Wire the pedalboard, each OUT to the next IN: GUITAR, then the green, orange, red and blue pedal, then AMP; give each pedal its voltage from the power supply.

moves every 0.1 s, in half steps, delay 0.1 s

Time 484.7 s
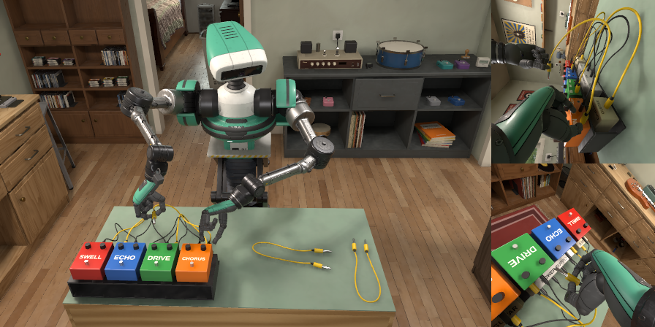C532 R425704501528596500406528480002t518533607i519556608m506545562r490543556l478542551e401641585 L467718492477573435597521490012t516472625i515433626m507457573r490461564l478461557e566689572

R504552533496524485500 L539424490497490524500m499499501r500499501l501500502
R505572537494528481500 L546438474495488528500r500499501
R506584532493526482500 L543460464495488525500
R502582509497518490500e489530496 L527494461496492517500
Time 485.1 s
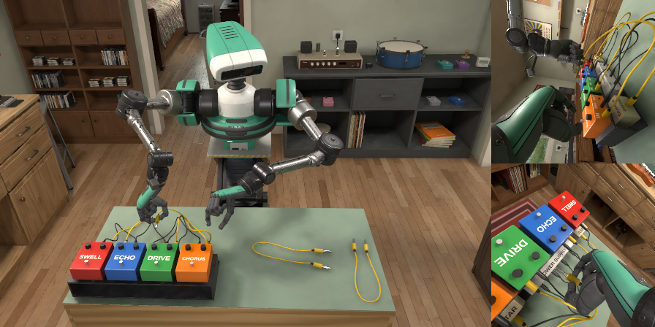C532 R426716507538592491407538495002t518533607i519556608m506545562r490543556l478542551e393646588 L476702490471566431593538497012t516472625i515433626m506457574r490460566l479461559e575689575

R497566484e513526481 L510520468
R498540470e520520478 L502528477
R498520473e520516483 L501522486e492510499
R499504483 L500510494500500500500e496500498
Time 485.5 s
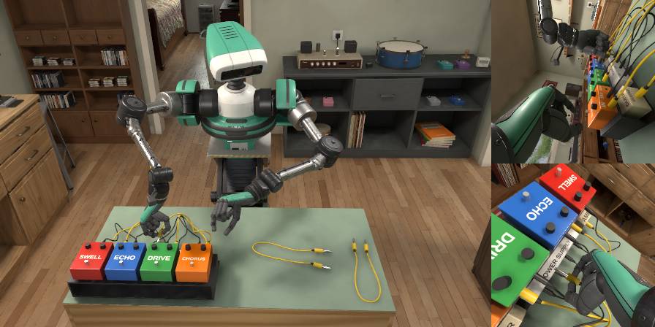C532 R426729504540591488409540500002t518533607i519556608m506545562r490543556l478542551e396651584 L478705484469564430591542498012t516472625i515433626m506457574r490460566l479461559e573692575

L500500500
hold
hold
hold
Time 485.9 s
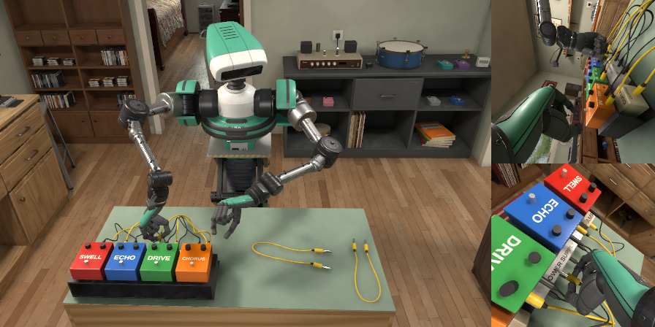C532 R426729502540591488408540500002t518533607i519556608m506545562r490543556l478542551e397652583 L478706483469564430591542498012t516472625i515433626m506457574r490460566l479461559e573691575

R499500496502502499500t500510495i502488493
R499498493502504499500t501511494i503487492
R499498496t501511494
hold
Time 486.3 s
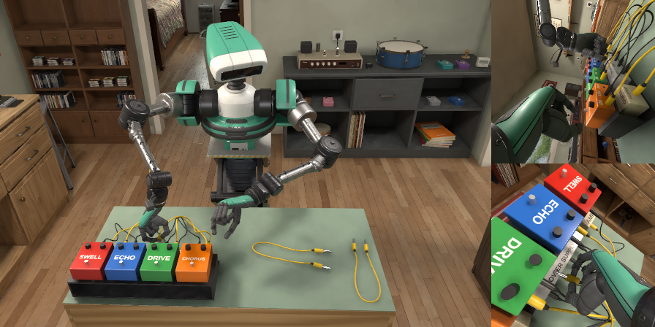C532 R425729501540591488409541502002t517534607i520556608m506545562r490543556l478542551e398652583 L478706483469564430591542498012t516472625i515433626m506457574r490460566l479461559e573691575

hold
R500500500
R499500498503504500500
R499500496504510499500
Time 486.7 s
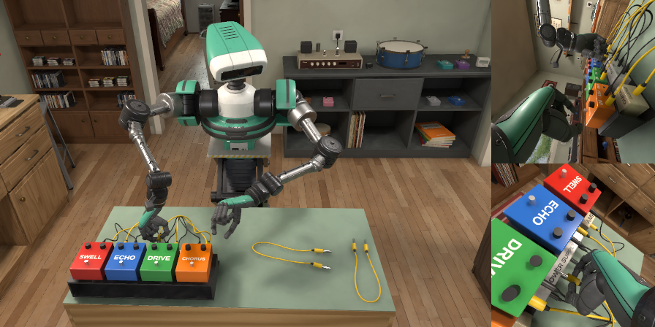C532 R425729501540591488409541503002t517533607i519556607m506545562r490543556l478542551e398652582 L478706483469564430591542498012t516472625i515433626m506457574r490460566l479461559e573691575

R501500492504510499500
R501498489
R500498487
R500500487
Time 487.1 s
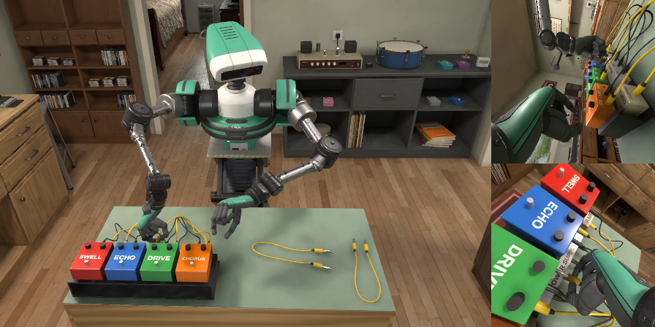C532 R425729499540591489409541508002t517533607i519556607m506545562r490543556l478542551e400653581 L478706483469564430591542498012t516472625i515433626m506457574r490460566l479461559e573691575

R501500492
hold
R500498500
hold
hold
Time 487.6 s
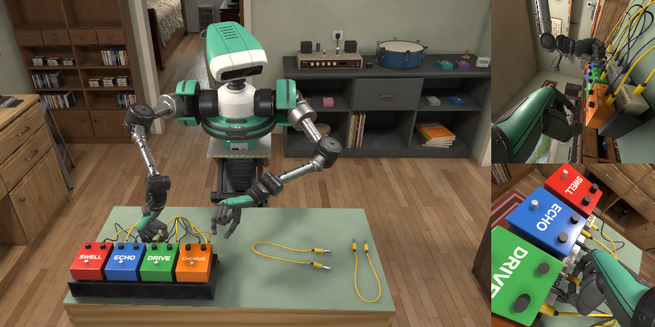C532 R425729498540591489409541508002t517533607i519556607m506545562r490543556l478542551e402654580 L478706483469564430591542498012t516472625i515433626m506457574r490460566l479461559e573691575

hold
R499500493t502514492i503485490
R500500487
R499500483
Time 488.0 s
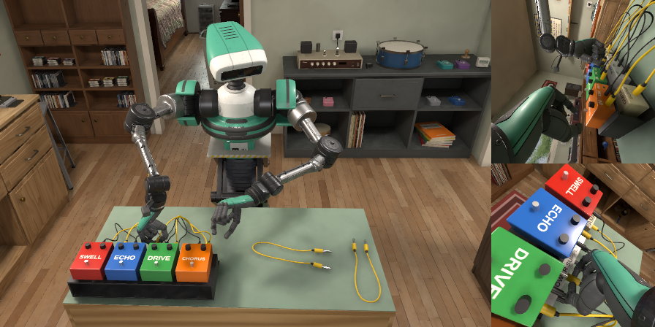C532 R425729497540591489409541508002t517534606i519556607m506545562r490543556l478542551e402655580 L478706483469564430591542498012t516472625i515433626m506457574r490460566l479461559e573691575

R499498480
R499498477
R499498474500500500500
R497498471
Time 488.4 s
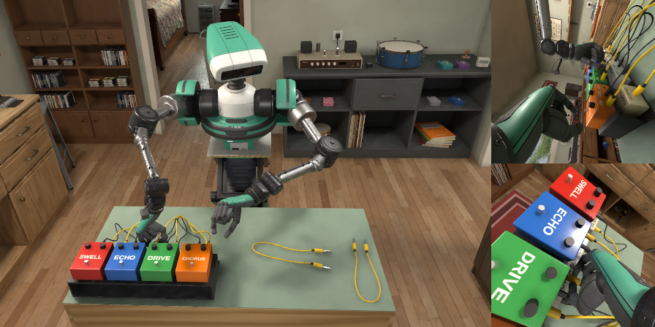C532 R425729494540591489409541509002t516534606i519556607m506545562r490543556l478542551e407657577 L478706484469564430591542498012t516472625i515433626m506457574r490460566l479461559e573691575

R497500471
R497500479
hold
hold
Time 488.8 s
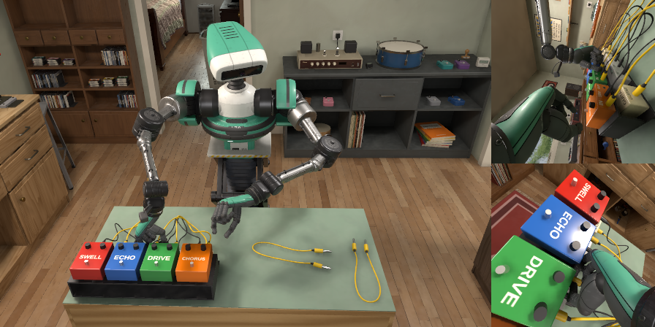C532 R425729491540591489409541509002t514534606i519556607m506545562r490543556l478542551e410659576 L478705484469564430591542498012t516472625i515433626m506457574r490460566l479461559e573691575

hold
Rt504512493i502486492
R498500491t503508496i501491495
R498500494t501503499i500496499
R497500497t500499500i501500500
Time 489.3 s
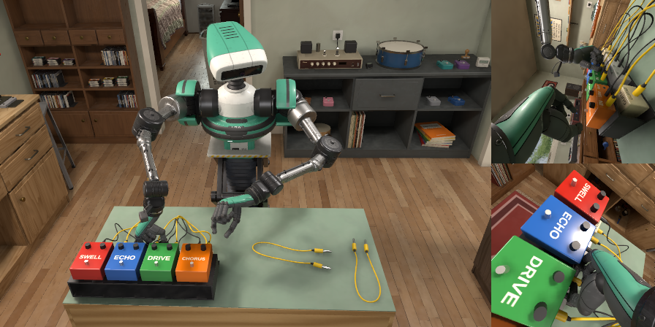C532 R425729491540591489409541509002t514534606i518557608m506545562r490543556l478542551e410659576 L478706484469564430591542498012t516472625i515433626m506457574r490460566l479461559e573691575

R499502498i501500500
Rt501500499i501499499
Rt501500499i500499499
R498500501t501496501i500503499
Rt502491501i499509499m500499505r500498503l500499501
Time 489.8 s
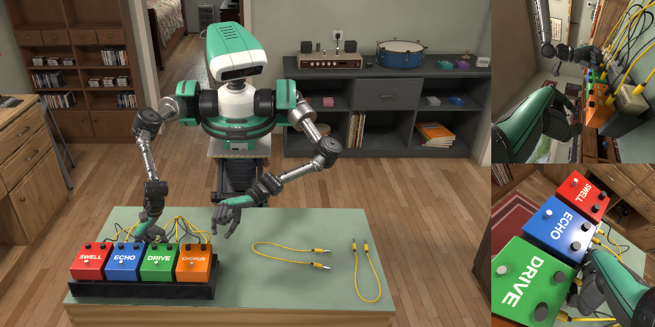C532 R425729491540591489409541508004t514533606i519558608m506545562r490543556l478542551e409659576 L478706483469564430591542498012t516472625i515433626m506457574r490460566l479461559e573691575

Rt503491501i498510499m500499506r500498506l501498505
Rt502497499i498505500m500500506r500498506l500499504
R501496502t501503499m500500506r500500503l501499506 L501498502
R497482503m500500505r500500502 L506496508504496499500
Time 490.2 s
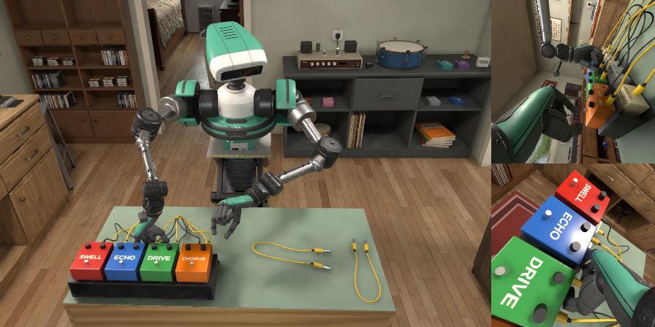C532 R424729491540591489409541508017t517524607i518567607m506544568r490540561l478540554e409659576 L478706483469564430591542498012t516472625i515433626m506457574r490460566l479461559e573691575

R490462503m500499504r500500502l501499504 L514492514509490498500
R484442506r500500502l500500502e491464511 L524486522510484497500
R482426507501498502500r500500502 L530482527513480497500
R487408509501496502500r500500502 L538478533519476497500
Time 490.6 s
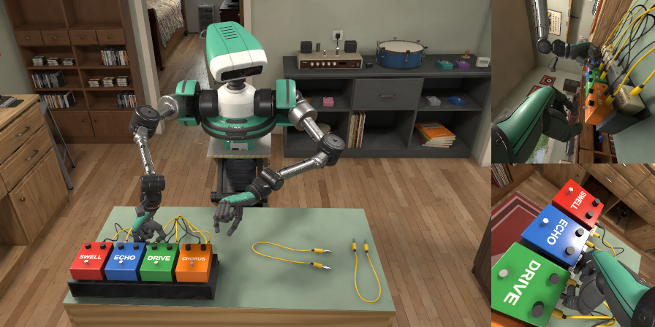C532 R423722492540591489409541508012t517528606i517567607m506543574r490540564l479539559e407655578 L481705486474568431591541506012t516472625i515433626m506457574r490460566l479461559e577688576

R493400511500490503500t501500500 L546474539524470498500
R501416523499472508500 L553472541526464499500
R507442536499454514500 L556472541527464501500
R511462543497446515500e460458536 L553474541527466501500
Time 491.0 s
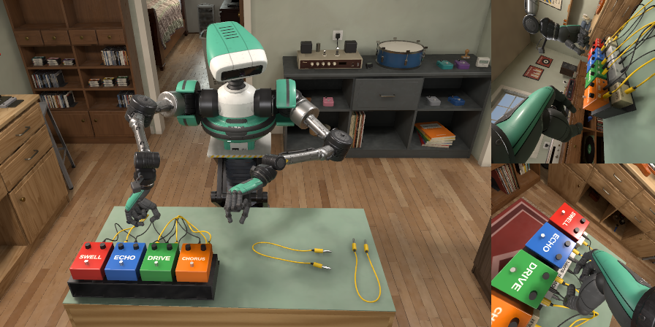C532 R421702496537593494407537495012t518528606i517567607m506543574r490540566l479539560e402643583 L493699495491579440586536535012t516472625i515433626m506457574r490460566l479461559e586686581

R512472545497446515500 L551474538525468502500
R512476548497446515500 L550478537525468505500e523476512
R512476545493446514500 L550478537525468505500
R511476543490446513500 L551478538524468506500
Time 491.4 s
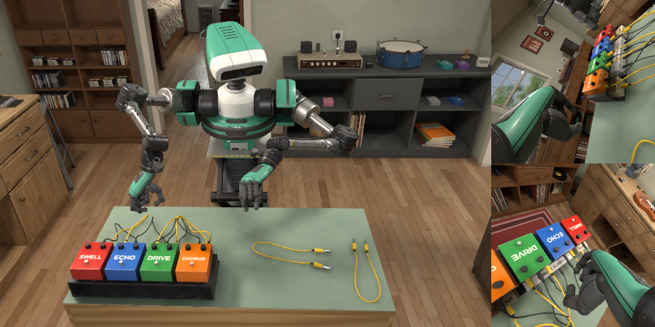C532 R423696505527596503412526461012t518528606i517567607m506543574r490540566l479539560e395638590 L503695502500588452576531558012t516472625i515433626m506457574r490460566l479461559e590683583

R511476543490446513500 L552476540523470509500
R510476546491446511500e455492552 L552476540523470509500
R512476548489446509500 L551478538522470510500
R512476548487446509500 L552478537522470513500
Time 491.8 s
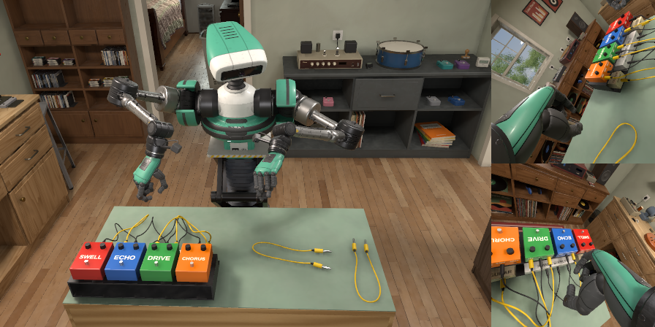C532 R425692514516599505432515428012t518528606i517567607m506543574r490540566l479539560e385635601 L514691511504595468558524578012t516472625i515433626m506457574r490460566l479461559e595679587

R512478548485446507500 L554478536522470513500
R512478548487446506500 L552478537520470514500
R510478549485448504500 L551480538520470514500
R508480546486452502500e461530559 L548482535517472514500
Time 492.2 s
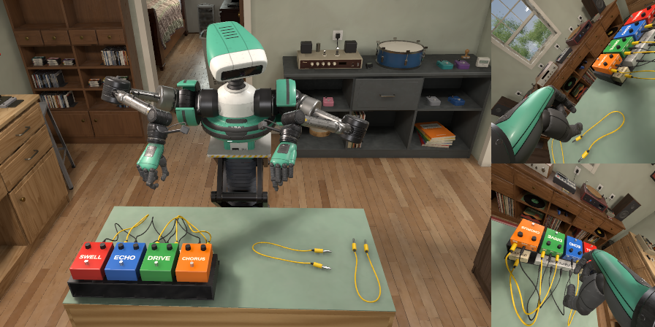C532 R427687524509600499466502406012t518528606i517567607m506543574r490540566l479539560e374639613 L526686519500598482537517591012t516472625i515433626m506457574r490460566l479461559e601676593

R505482540487458500500 L542482530514476514500
R505486530492466499500 L532486525510482512500
R503490521494474500500 L526490518508486509500
R502494512497486500500 L513496510
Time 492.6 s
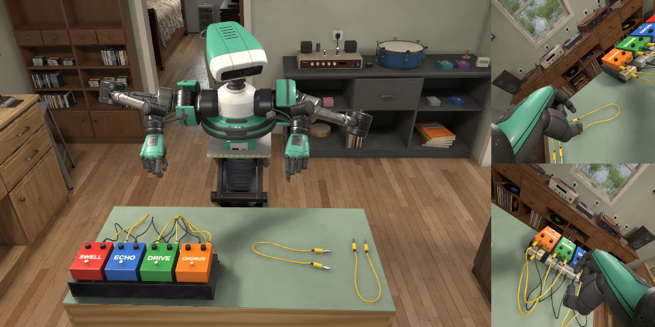C532 R428683533509599492497492400012t518528606i517567607m506543574r490540566l479539560e367646624 L534683527492599491518511598012t516472625i515433626m506457574r490460566l479461559e606674600

L504498502503498500500
hold
hold
hold
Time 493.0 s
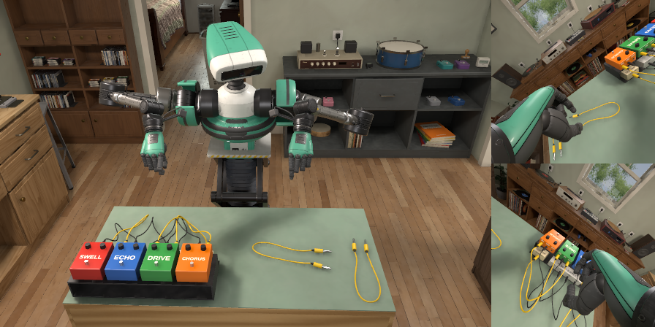C532 R429682534509599491503491400012t518528606i517567607m506543574r490540566l479539560e366647625 L536682528490599493515509599012t516472625i515433626m506457574r490460566l479461559e607673601

B501507500
B503518500
B505531500
B507542501
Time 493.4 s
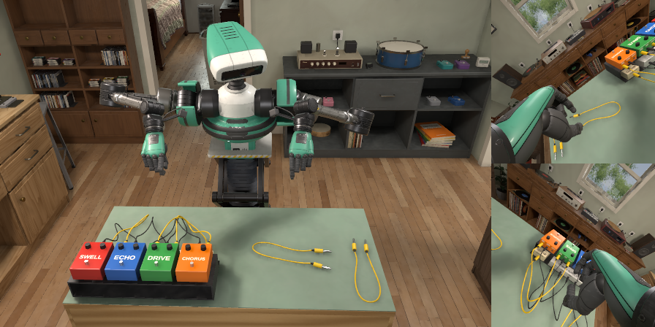C532 R432682533510599491503491400012t518528606i517567607m506543574r490540566l479539560e373647624 L539682527491599492515509599012t516472625i515433626m506457574r490460566l479461559e614673599

B509552501
B510557501
B510560501
B510559501
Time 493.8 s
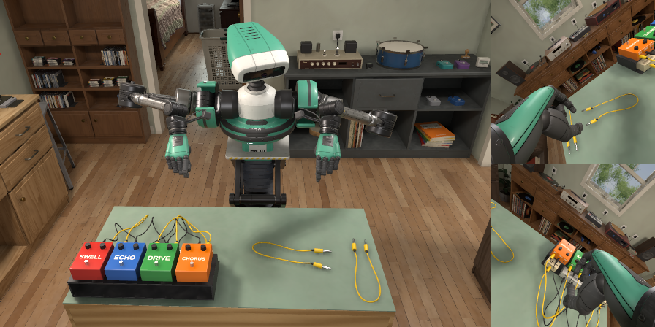C532 R456682527509599492503491400012t518528606i517567607m506543574r490540566l479539560e396647618 L564682522490599493514509599012t516472625i515433626m506457574r490460566l479461559e637673594

B510556501
B508549501
B507540501
B505528501
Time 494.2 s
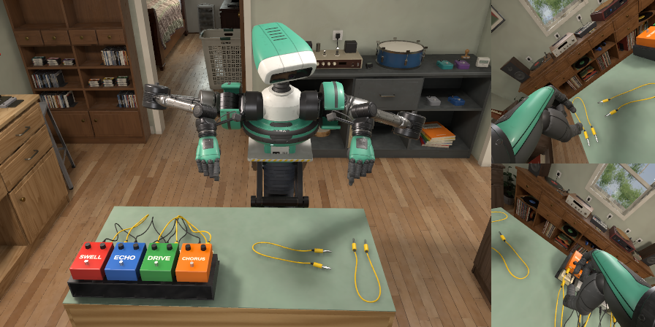C532 R480682522509599492503491400012t518528606i517567607m506543574r490540566l479539560e417647613 L587683516490599493514509599012t516472625i515433626m506457574r490460566l479461559e658673590

B503515500
hold
hold
L494498502
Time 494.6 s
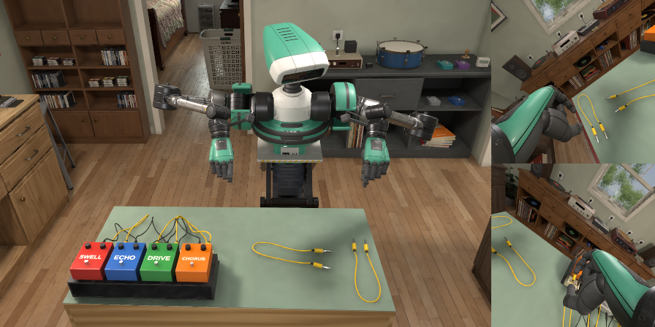C532 R485682521509599492503491400012t518528606i517567607m506543574r490540566l479539560e421647612 L592683515490599493514509599012t516472625i515433626m506457574r490460566l479461559e662673589

hold
hold
hold
hold
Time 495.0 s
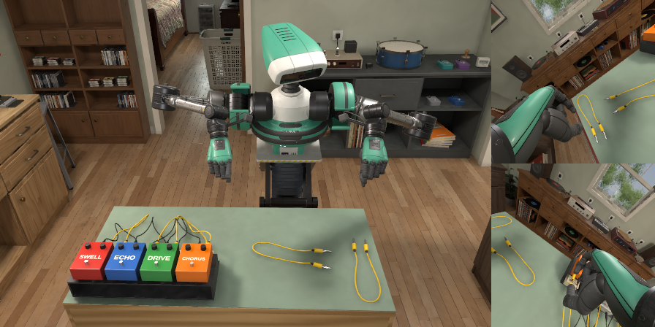C532 R485682521509599492503491400012t518528606i517567607m506543574r490540566l479539560e421647612 L592682515490599493514509599012t516472625i515433626m506457574r490460566l479461559e662673589

hold
hold
hold
R521508490500504500500
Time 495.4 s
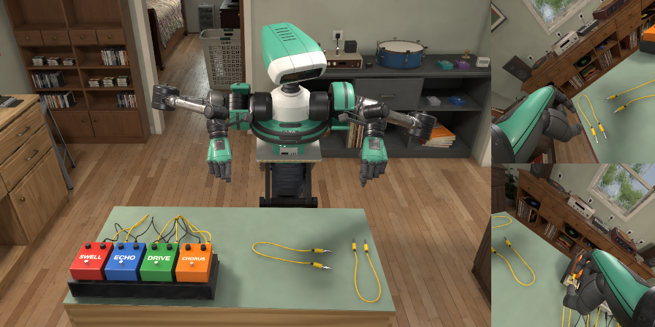C532 R484682521510599492503491400012t518528606i517567607m506543574r490540566l479539560e421647612 L591682516490599493514509599012t516472625i515433626m506457574r490460566l479461559e662673589

R541520481503508500500
R563530470503512500500
R578538460503516500500
R593548452503520500500e576452407
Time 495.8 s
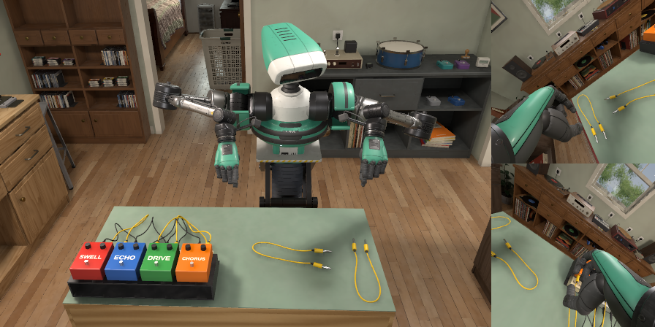C532 R492686517509599493498493400012t518528606i517567607m506543574r490540566l479539560e425643604 L591682516490599493514509599012t516472625i515433626m506457574r490460566l479461559e662673589

R601554449503522500500e593460400
R603556449503522500500e602478400
R603554449502522499500e608492408
R602554450502522499500e613504417
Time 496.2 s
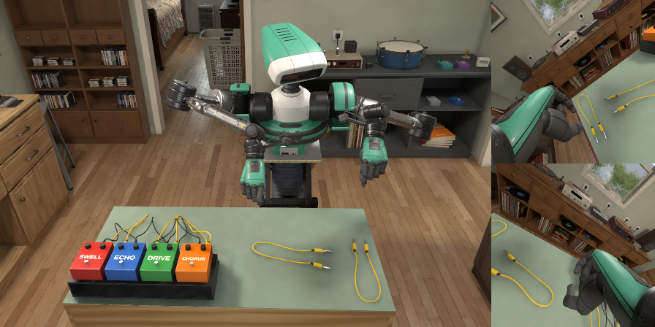C532 R512697507508600495483496402012t518528606i517567607m506543574r490540566l479539560e444635584 L591682515490599493514509599012t516472625i515433626m506457574r490460566l479461559e662673589

R598556451503522497500e614518427
R596564452503520497500
R593574455502516499500e605560442
R585584462500514500500e595576451
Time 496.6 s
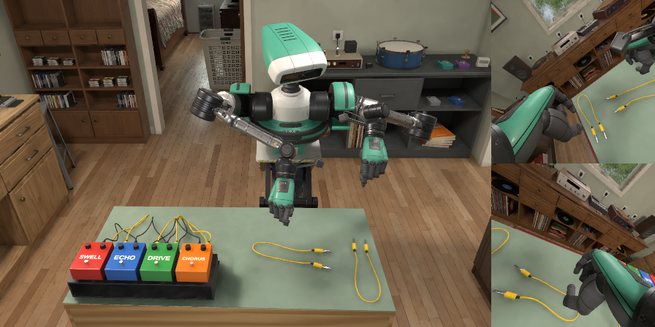C532 R536712495508600497467500406012t518528606i517567607m506543574r490540566l479539560e474642565 L591682516490599493514509599012t516472625i515433626m506457574r490460566l479461559e662673589

R574592466500512500500
R559590474
R541580481499504498500
R525564486
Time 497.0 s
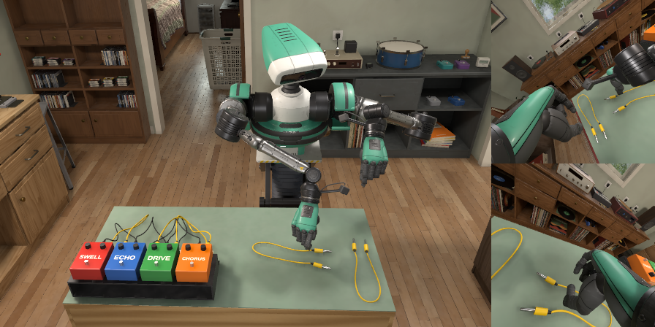C532 R550729490507600498461501408012t518528606i517567607m506543574r490540566l479539560e488655560 L592682515490599493514509599012t516472625i515433626m506457574r490460566l479461559e662674589

R513548491
R506526495
hold
hold
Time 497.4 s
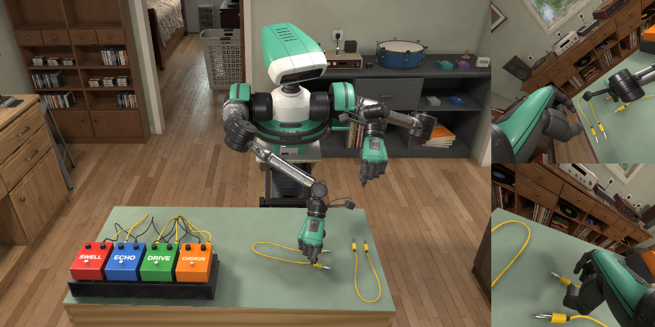C532 R554739488508600497460500408012t518528606i517567607m506543574r490540566l479539560e494663559 L591682515490599493514509599012t516472625i515433626m506457574r490460566l479461559e662674589

hold
hold
R497512497e494520500
R498526494e494536500
R499538496e500544500
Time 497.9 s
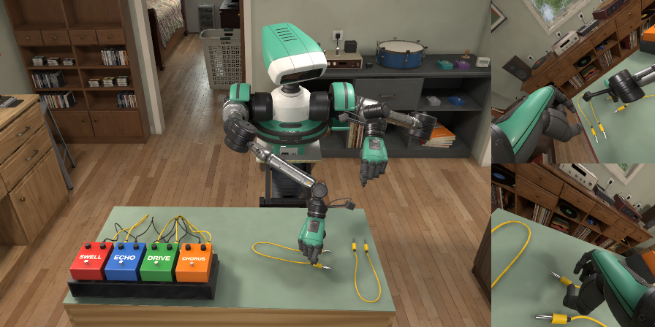C532 R554740487508600497460500408012t518528606i517567607m506543574r490540566l479539560e494664559 L591682516490599493514509599012t516472625i515433626m506457574r490460566l479461559e662673589

R500540497e500542503
R499534498e501536502
R500524500e501528502
R500512500
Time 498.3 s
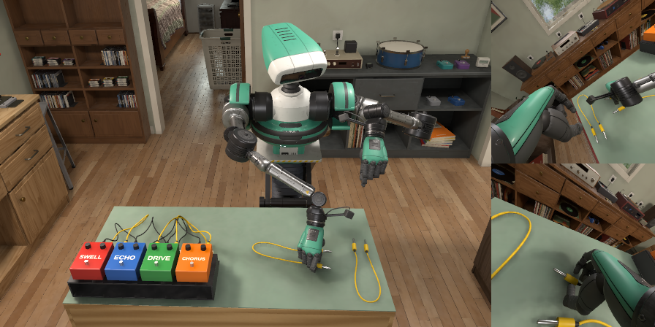C532 R554749486508600497460500408012t518528606i517567607m506543574r490540566l479539560e494674559 L591682515490599493514509599012t516472625i515433626m506457574r490460566l479461559e662673589

hold
Ri500500501
Rt500502501i500498501
Rt500505501i500496501
Rt500505500i501495500
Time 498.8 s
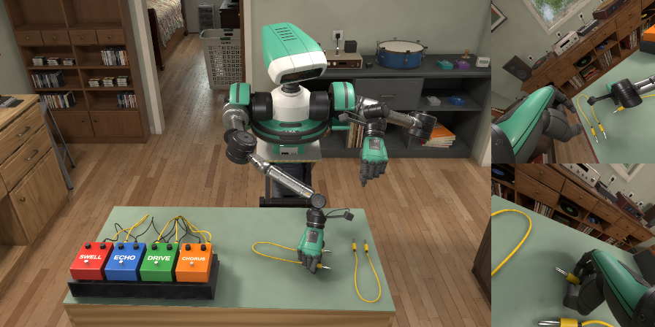C532 R554749486508600496460500408011t518528606i517566608m506543574r490540566l479539560e494675559 L591682516490599493514509599012t516472625i515433626m506457574r490460566l479461559e662673589

Ri501495500
Ri501495500
Ri500495500
Rt500502500i500496500
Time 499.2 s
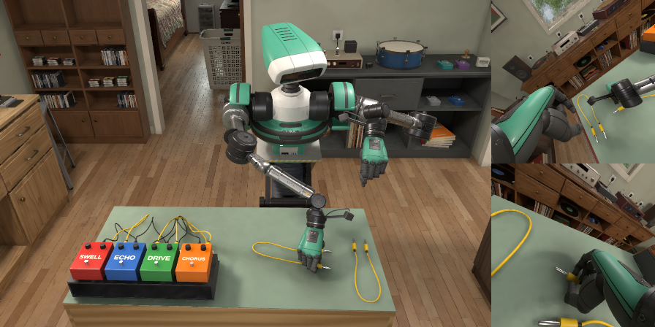C532 R554749486508600496460500408004t518532606i519560607m507543574r490540566l479539560e494675559 L591682516490599493514509599012t516472625i515433626m506457574r490460566l479461559e662673589

Rt500500499i500499499
Rt501503498i501497498m500500498r500500498l500500498
Rt501506497i501495497m500500497r500500497l501500497
Rm500500497r500500497
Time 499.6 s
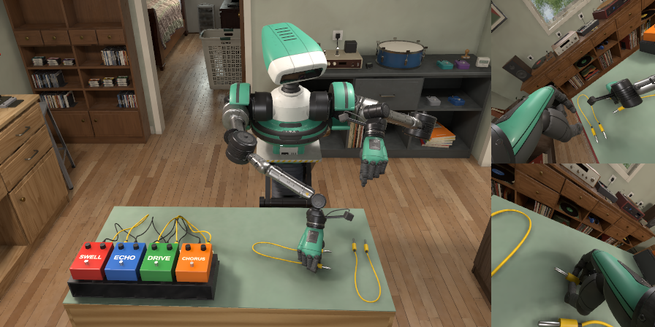C532 R554749486508600496460500408003t518533605i519558607m507543573r490540565l479539558e494675559 L591682516490599493514509599012t516472625i515433626m506457574r490460566l479461559e662673589

Rt500506498i501493498m500500497r500500497l501501497
Rm500500497r500500497
R501500502t500506498m500500497r500500497l500500498
R500484503i501493497m500500497r500500497l500500498
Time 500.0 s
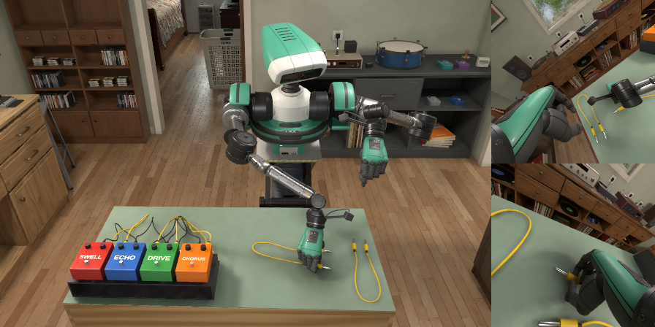C532 R554749486508600496460500408002t518534605i519558607m507543569r490540561l479540555e494675559 L591682516490599493514509599012t516472625i515433626m506457574r490460566l479461559e662673589

R500462503499498498500
R499436498498498494500t501507497m500500497r500501497l500501498
R497418500495496488500
R497398500490494479500e439450502
